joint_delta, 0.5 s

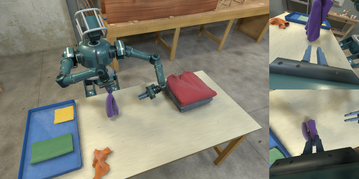R joints 92 9 -70 83 -88 101 -103, 457 39 1085, 1 17 -98, 4 98 17, 12. L joints 61 66 -76 77 -26 77 -101, 461 276 951, -2 -94 -34, -100 2 0, 20. Torso joints 388. Base. Camera 1326 -28 1938, -68 20 -70, 29 96 0

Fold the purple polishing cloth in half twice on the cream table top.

R506522508551501491730495
